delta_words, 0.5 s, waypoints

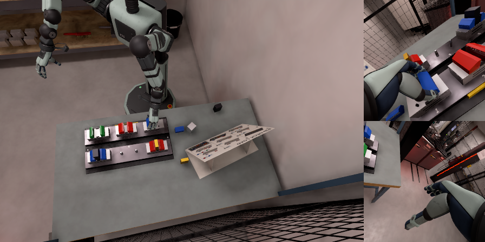R -602 950 699, 0 100 0, -56 0 -83, 81, tips 13 -10 103, 18 89 104, 3 90 105, -11 90 102. L -103 1135 499, -33 94 -7, -19 0 98, 50, tips 12 -9 104, 18 -71 105, 4 -72 106, -10 -65 102. Base. Camera 2129, 7 91 41, 100 -8 0

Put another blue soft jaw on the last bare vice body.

R right 0 L left 2 down 15 away 1 tipaway 1 tipright 2 close 15t502473495i500517498m501511498r500499500 B500500500
